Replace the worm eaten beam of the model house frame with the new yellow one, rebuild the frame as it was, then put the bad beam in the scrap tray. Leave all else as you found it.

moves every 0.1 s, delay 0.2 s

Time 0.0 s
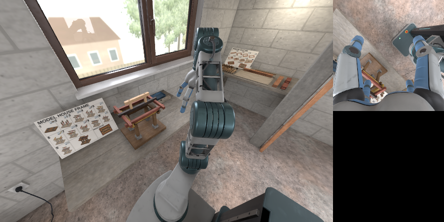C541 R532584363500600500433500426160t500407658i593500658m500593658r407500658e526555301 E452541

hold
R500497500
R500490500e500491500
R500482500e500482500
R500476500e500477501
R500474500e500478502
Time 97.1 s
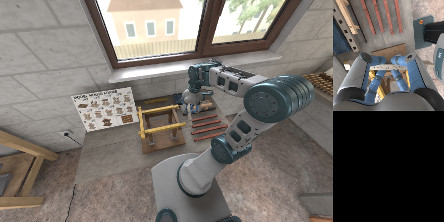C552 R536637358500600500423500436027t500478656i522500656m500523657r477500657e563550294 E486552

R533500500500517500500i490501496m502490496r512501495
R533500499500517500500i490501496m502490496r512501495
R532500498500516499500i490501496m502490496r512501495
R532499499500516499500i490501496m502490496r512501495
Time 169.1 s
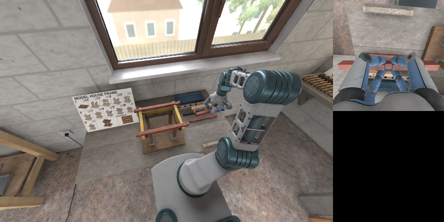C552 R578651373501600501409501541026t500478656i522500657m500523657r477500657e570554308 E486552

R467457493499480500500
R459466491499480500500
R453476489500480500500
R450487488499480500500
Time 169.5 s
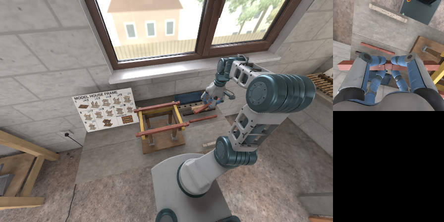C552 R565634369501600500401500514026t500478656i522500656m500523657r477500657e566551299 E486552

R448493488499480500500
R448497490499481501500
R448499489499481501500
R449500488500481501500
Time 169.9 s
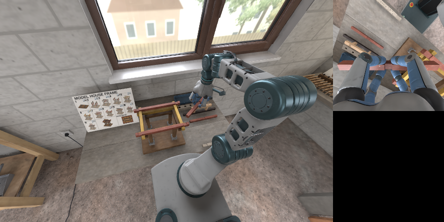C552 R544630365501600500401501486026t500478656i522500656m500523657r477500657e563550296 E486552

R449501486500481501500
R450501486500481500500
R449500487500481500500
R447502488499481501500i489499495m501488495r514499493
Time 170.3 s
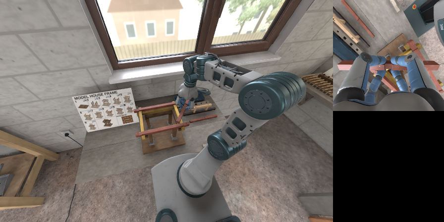C552 R522630359501600501409501459026t500478656i522500656m500523657r477500657e559550299 E486552

R447503489499481501500
R449502489500481501500
R451501489500482500500m501488495r514499494
R453500489500483500500i489499495m501488495r514499494
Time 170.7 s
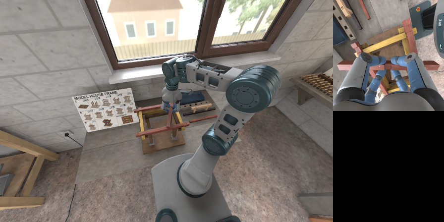C552 R500631354500600500424500435026t500478656i522500657m500523657r478500657e551550306 E486552

R455500490500484501500i489499495m501488495r514499494
R459499490500485501500i489499495m501488495r514499493
R463499491500487501500i489499495m502488495r514499493e477506510
R466501492500491500500i489499495m502488495r514499493
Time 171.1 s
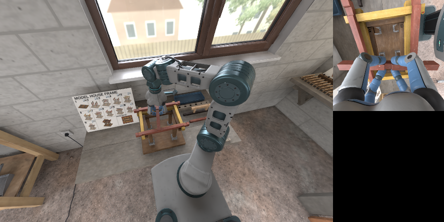C552 R481631350500600500442500419026t500478656i522500657m500523657r478500657e540551312 E486552

R468502493m502488495r514499494
R470502494500499501500m502488495r514499494
R473503494i489499496m502488495r514499494
R478505495i489499495m502488494r514499493
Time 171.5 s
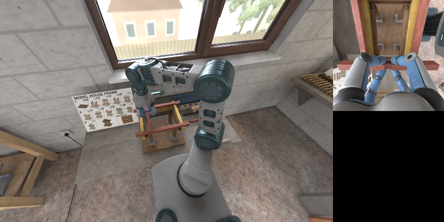C552 R467631347501600500449500414026t500478656i522500657m500523657r478500657e530552315 E486552

R481507495i489499495m502488494r514499493
R485508496i489499495m502488495r514499493
R489509497i489499495m502489495r514499493
R492508497i488499495m502489495r514499493
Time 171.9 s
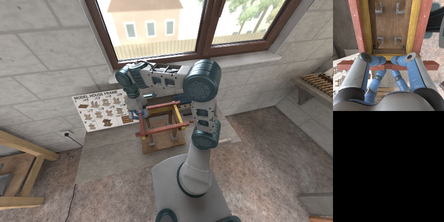C552 R458633345500600500449500414026t500478656i522500657m500523656r478500657e523553317 E486552

R494507497i488499495m502488495r514499494
R497504498i488499495m502488495r514499494
R498503499i488499495m502488495r514499494
R499501500i488499495m502488495r514499494
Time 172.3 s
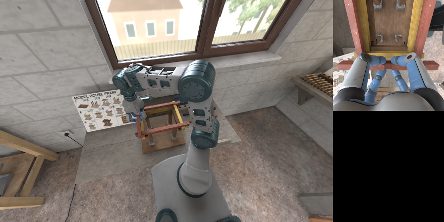C552 R456636344500600500449500414026t500478656i522500657m500523657r478500657e520554317 E486552

Ri488499495m502488495r514499494
Ri488499495m502488495r514499494
Ri488499495m502488495r514499494
Ri488499494m502488494r514499493
Ri488499494m502488494r514499493
Ri488499494m502488494r514499493
Ri489499496m502489495r514499494
Ri489499495m502489495r514499493
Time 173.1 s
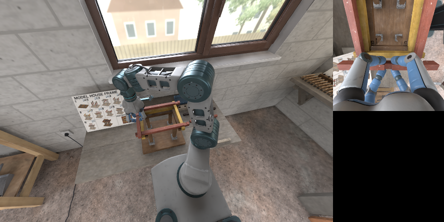C552 R455637344500600500449500414026t500478656i522500657m500523657r478500657e520554317 E486552

Ri489499495m502489495r514499493
R500501499i488499494m502489495r514499493
R500503499i488499495m502489495r513499494
R501503499i489499495m502489495r513499493
R501503500i489499495m502489495r513499493
R501503499500501500500i489499495m502489495r514499494
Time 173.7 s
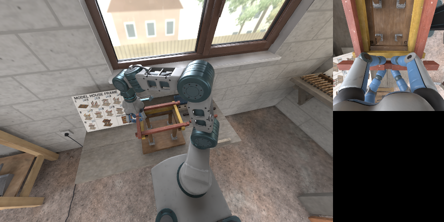C552 R455638344500600500449500414026t500478656i522500657m500523657r478500657e520554317 E486552

R500503499i489499495m502489495r513499494
R500502498i489499495m502489495r513499494
Ri489498495m503489495r514499494
Ri489498495m503489495r514498494
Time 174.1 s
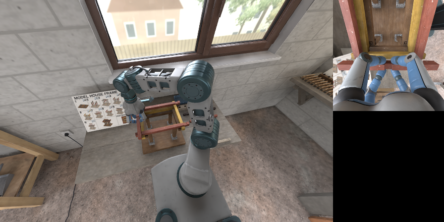C552 R455639343500600500448500415026t500478656i522500657m500523657r478500657e520554317 E486552

R500500500i489498495m503489495r513498494
Ri489498495m503489495r513498494
Ri489498495m503489495r513498494
Ri489498495m503489495r513498494
Ri489498495m503489495r513498494
Ri489498495m503489495r513498494
Ri489498495m503489495r513498494
Ri489498495m503489495r513498494
R499500501499500500500i489498495m503489495r513498494
R498501501i488498495m503489495r513498494
R499502501i488498495m503489495r513498494
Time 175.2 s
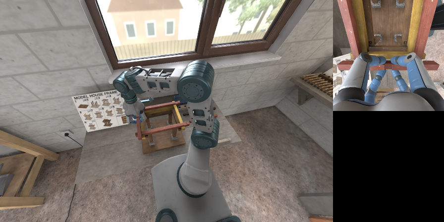C552 R455639343500600500448500415026t500478656i522500657m500523657r478500657e520554318 E486552

R500502500i489498495m503489495r513498494
R501502500i489498495m503489495r513498494
R501503500i488498495m503489495r513498494
R500503500t500506498i488498495m503489495r513498494
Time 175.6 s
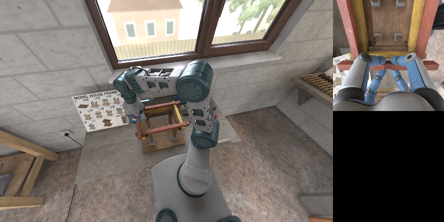C552 R455640343500600499448499415026t500478656i522500657m500523657r478500657e519555318 E486552

R500503500i488498495m503489495r513498494
R499503500t500507497i489498495m503489495r513498494
Ri489498495m503489495r513498494
R500502500i489498495m503489495r513498494
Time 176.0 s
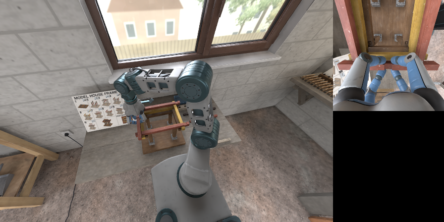C552 R455642343500600499448499415026t500478657i522500657m500522656r478500657e519555318 E486552

R500503500i489498495m503489495r513498494
R500503500i489498495m503489495r513498494
R500502500i489498495m503489496r513498494
Ri489498495m503489496r513498494
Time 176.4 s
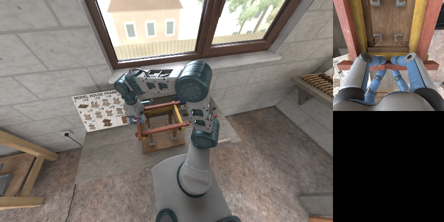C552 R455642343500600499448499415026t500478656i522500657m500523657r478500657e519555318 E486552

Ri489498495m503489495r513498494
Rt501506498i489498495m503489495r513498494
Ri489498495m503489495r513498494
Ri489498495m503489495r513498494
Ri489498495m503489495r513498494
Ri489498495m503490495r513498494
Rt500503499i494499498m502495498r506499497
Rt500500499i501500500m500500501r499500500
Rt500498500i502500500m500502500r498500500
Rt500496500i504500500m500504500r496500500
Rt500489501i511500500m500510500r490500500
R500501500t500482500i518500500m500517500r483500500
Rt500487500i514500500m500513500r487500500
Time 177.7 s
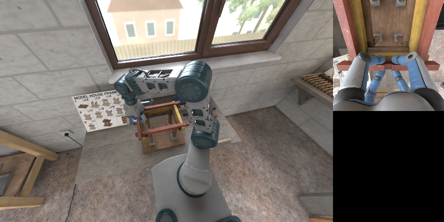C552 R455643343500600499448499415037t500472657i527500657m500528657r472500657e519555318 E486552

Rt500494500i507500500m500507500r493500500
Ri501500500
Rt500501500
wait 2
R500495500
R500489501
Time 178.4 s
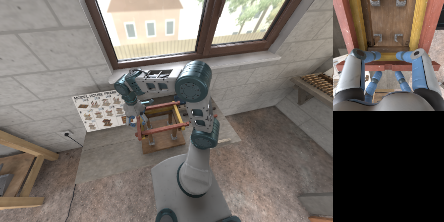C552 R455643343500600499448499415061t500460657i540500657m500540657r460500657e518555318 E486552

R500481501
R503475502
R514473506500501500500
R527475511500503500500
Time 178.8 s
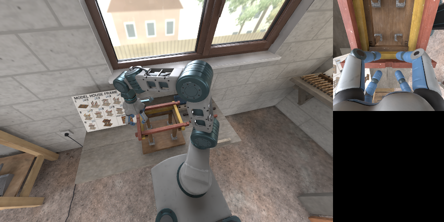C552 R455637344500600499448499415061t500460657i540500657m500540657r460500657e521554317 E486552

R539484514500509499500
R545494515500515499500
R548499515500518499500
R549500515500518500500
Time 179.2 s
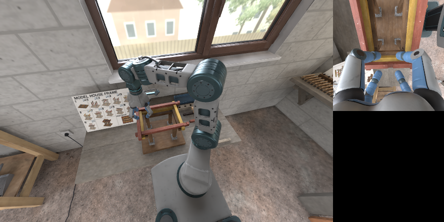C552 R468628348500600500440500420061t500460657i540500657m500540657r460500657e532552315 E486552

R549498516500517500500
R548497517500517499500
R549499517500518499500
R549502517500518499500
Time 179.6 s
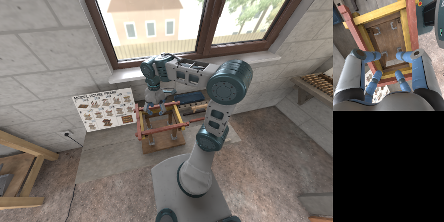C552 R488628355500600500422499438061t500460657i540500657m500540657r460500657e545550310 E486552

R550502517500518500500
R551501517500518500500
R551500516500517499500e518500493
R550500516500517499500
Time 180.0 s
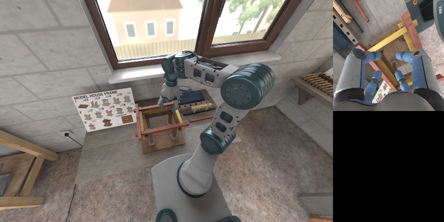C552 R509628362499600500408499461061t500460657i540500657m500540657r460500657e553550305 E486552

R550499516500518499500
R549497519501518500500
R550498518501518500500
R552499516500518499500
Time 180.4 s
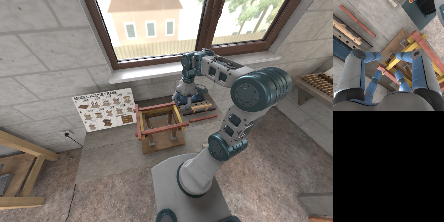C552 R531628369500600499401500486061t500460657i540500657m500540657r460500657e559551304 E486552

R551501515500517499500
R548506515500517499500
R544516514501518499500
R539527513501518499500
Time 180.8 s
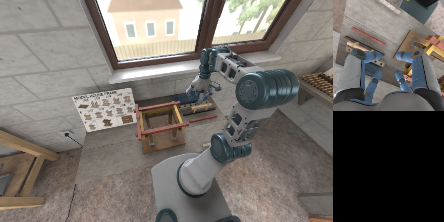C552 R553628376500600499401500512061t500460657i540500657m500540657r460500657e563552306 E486552

R533538512501518500500
R529545512500517500500
R526547512500517499500
R523546513501515499500e511515524
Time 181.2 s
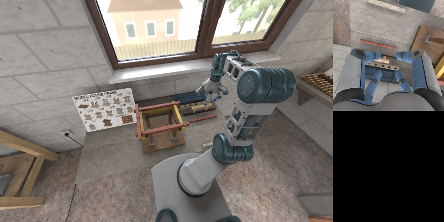C552 R569641381499600500407500537061t500460657i540500657m500540657r460500657e567554314 E486552

R520544512501509499500
R517544509
R511544507
R506543504501500500500
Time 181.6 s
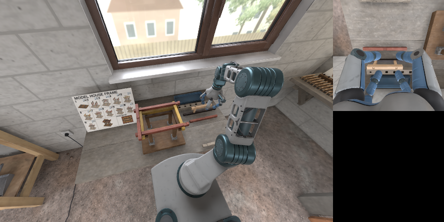C552 R579660386500600499415501553061t500460657i540500657m500540657r460500657e571561325 E486552

R502541501
R499539501
R497536501
R498532500
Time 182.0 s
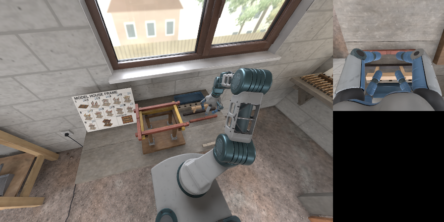C552 R581678387500600499415500553061t500460657i540500657m500540657r460500657e573568334 E486552

R500528499
R501525500
R500523501
R499521501
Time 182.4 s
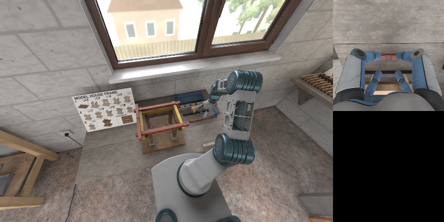C552 R581692387500600499415500553061t500460657i540500657m500540657r460500657e574574340 E486552

R499518501
R499516501
R499513501
R499509501
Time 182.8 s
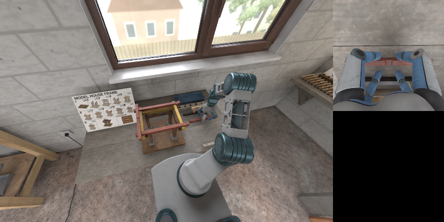C552 R581700388500600500415500553061t500460657i540500657m500540657r460500657e574579344 E486552

R500505500
R500503500
hold
hold
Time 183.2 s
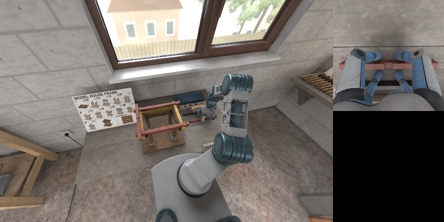C552 R581704388500600500415500553061t500460657i540500657m500540657r460500657e574581346 E486552

hold
Rt500504500i495500500m500495500r504500500
hold
Rt500504500i495500500m500495500r504500500
Rt500504500i495500500m500495500r504500500
Rt500504500i495500500m500495500r504500500
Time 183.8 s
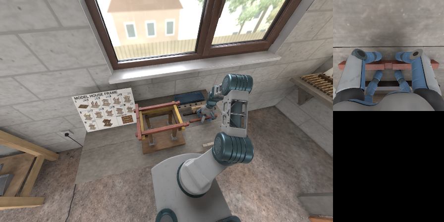C552 R581704388500600500415500553053t500464657i536500657m500536657r463500657e574581346 E486552

Rt500504500i495500500m500495500r504500500
Rt500504500i495500500m500495500r504500500
Rt500504500i495500500m500495500r504500500
Rt500504500i495500500m500495500r504500500
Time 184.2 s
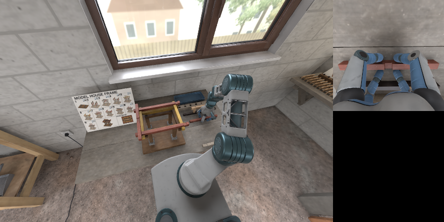C552 R581704388500600500415500553043t500469657i530500657m500530657r468500657e574581346 E486552

Rt500504500i495500500m500495500r504500500
Rt500504500i495500500m500495500r504500500
Rt500504500i498500500m500495500r504500500
Rt500504500i501500500m500501500r504500500
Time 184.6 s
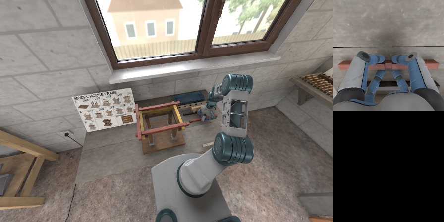C552 R581704388500600500415500553032t500474657i525500658m500525657r472500657e574581346 E486552

Rt500499500r504500500
Rt500501499i495500498m500494498r502500499
Rt500505498i489500496m500488496r507500497
Rt500509496i484500493m500484493r512500494
Rm500486494
hold
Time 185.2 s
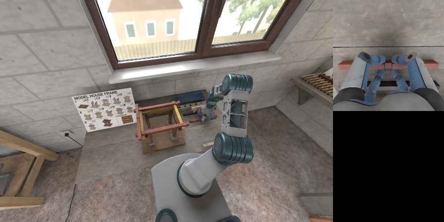C552 R581704388500600500415500553027t500477657i523500657m500522657r476500657e574581346 E486552

hold
R500499499
R500498499
R500496500
R499495500
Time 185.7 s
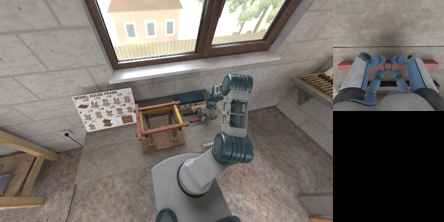C552 R581704388500600500415500553026t500478656i523500657m500522657r477500656e574581345 E486552

R499494500
R499492500
R499490500e500496493
R499489500
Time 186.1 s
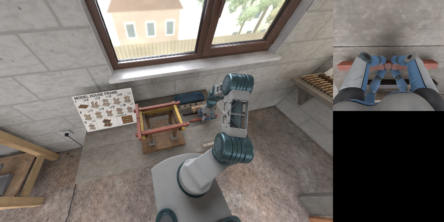C552 R581702388500600500415500553026t500478656i523500657m500522657r477500656e574579344 E486552

R500489500
R500488499
R501483499
R501476498
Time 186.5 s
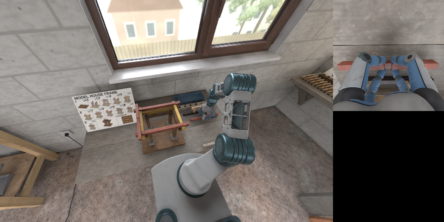C552 R580697388500600500415500553026t500478656i523500657m500522657r477500656e573576341 E486552

R500469500
R500465501
R501463500
R501463499i486499494m501486493r511499495
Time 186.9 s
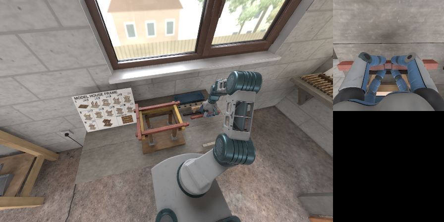C552 R580686388500600500415500553026t500478656i523500657m500522657r477500656e573570336 E486552

R500463499500499500500
R498464499500497500500
R495465498499491500500t500506498m501486494
R492464497499484500500
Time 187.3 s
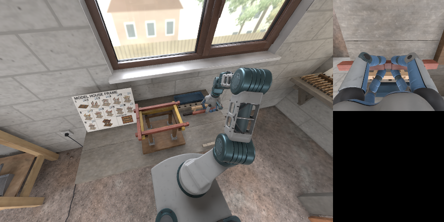C552 R581670387500600501415500552025t500478656i523500657m500522657r477500656e572563328 E486552

R490465494500481500500
R490466492500480500500i487499494m501486493r511499495
R489467491499480500500i487499494m501486493r511499495
R487468492499480500500i487499494m501486493r511499495
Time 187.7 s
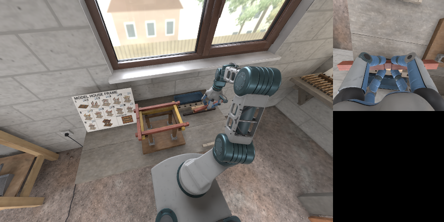C552 R577655385500600501405500532026t500478656i523500657m500522657r477500656e569557320 E486552

R485469492500480500500i487499494m501486494r510499495
R483469492500480500500i487499494m502486494r510499495
R480472490499480500500i487499494m502486494r510499495
R477476488499480500500i487499494m502486493r510499495
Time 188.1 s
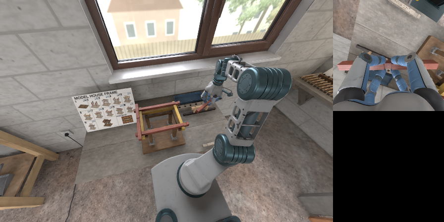C552 R572642382501600501400500502025t500477657i523500657m500522657r477500656e567554312 E486552

R474483487500480501500i487499494m502486494r510499496
R471488486500481501500i487499494m502486494r510499496
R469494486499481500500i487499494m502486494r510499496
R468498486499480500500i487498494m502486493r510498495
